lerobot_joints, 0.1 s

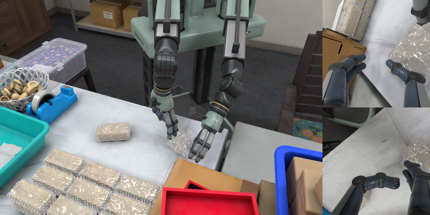R joints 24 86 62 -5 -91 -41, 458 -378 47, -12 -3 -99, 95 28 -12, 26, tips 0 27 103, 12 70 146, -12 70 146. L joints -34 77 187 39 -35 -21, 630 -331 38, 38 -69 -62, -70 23 -68, 45, tips 0 31 145, 12 -31 146, -12 -31 146. Torso joints 554. Camera 1093 -623 692, -71 28 -65, 37 93 -1
{"right_j1.pos": 24.5, "right_j2.pos": 85.8, "right_j3.pos": 62.3, "right_j4.pos": -4.6, "right_j5.pos": -91.3, "right_j6.pos": -40.9, "right_grip.pos": 21, "right_thumb_x.pos": 0.0, "right_thumb_y.pos": 26.9, "right_thumb_z.pos": 102.8, "right_index_x.pos": 11.5, "right_index_y.pos": 69.8, "right_index_z.pos": 146.3, "right_middle_x.pos": -11.5, "right_middle_y.pos": 70.0, "right_middle_z.pos": 146.2, "left_j1.pos": -34.2, "left_j2.pos": 77.0, "left_j3.pos": 186.5, "left_j4.pos": 39.2, "left_j5.pos": -34.9, "left_j6.pos": -21.2, "left_grip.pos": 36, "left_thumb_x.pos": 0.0, "left_thumb_y.pos": 30.9, "left_thumb_z.pos": 144.6, "left_index_x.pos": 11.5, "left_index_y.pos": -31.2, "left_index_z.pos": 146.3, "left_middle_x.pos": -11.5, "left_middle_y.pos": -31.2, "left_middle_z.pos": 146.3, "t1.pos": 554.1}

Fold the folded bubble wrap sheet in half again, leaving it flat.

{"right_j1.pos": 24.4, "right_j2.pos": 86.2, "right_j3.pos": 64.0, "right_j4.pos": -5.0, "right_j5.pos": -92.1, "right_j6.pos": -40.7, "right_grip.pos": 20, "right_thumb_x.pos": 0.0, "right_thumb_y.pos": 27.3, "right_thumb_z.pos": 102.6, "right_index_x.pos": 11.5, "right_index_y.pos": 69.1, "right_index_z.pos": 146.6, "right_middle_x.pos": -11.5, "right_middle_y.pos": 69.2, "right_middle_z.pos": 146.5, "left_j1.pos": -34.3, "left_j2.pos": 76.4, "left_j3.pos": 188.0, "left_j4.pos": 39.6, "left_j5.pos": -34.3, "left_j6.pos": -22.0, "left_grip.pos": 51, "left_thumb_x.pos": 0.0, "left_thumb_y.pos": 50.5, "left_thumb_z.pos": 146.4, "left_index_x.pos": 11.5, "left_index_y.pos": -31.4, "left_index_z.pos": 146.3, "left_middle_x.pos": -11.5, "left_middle_y.pos": -31.6, "left_middle_z.pos": 146.3, "t1.pos": 553.6}
